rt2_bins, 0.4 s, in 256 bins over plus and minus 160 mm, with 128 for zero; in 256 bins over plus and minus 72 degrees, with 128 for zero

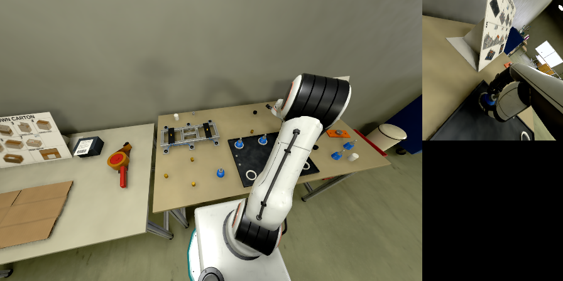R 519 -455 45, -8 -10 -99, 21 -97 8, 33, tips 21 37 177, 34 91 178, 8 91 178, -14 61 79, -31 59 72. Base. Camera 16 141 725, 62 -12 -78, -19 -98 0

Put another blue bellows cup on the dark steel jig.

0 129 129 142 128 128 128 152 128 121 128 128 138 128 128 139 128 128 126 133 128 127 131 128 128 128
